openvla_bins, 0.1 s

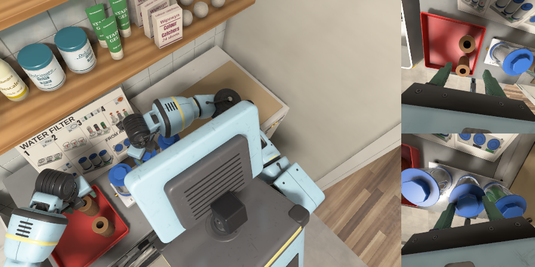R -210 78 1038, -5 45 89, 37 -82 44, 64. L -390 225 903, -6 45 89, 76 -56 33, 72. Base. Camera 1164, 6 -45 -89

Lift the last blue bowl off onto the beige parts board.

128 128 128 126 146 163 148 128 128 128 128 128 128 168 128 128 128
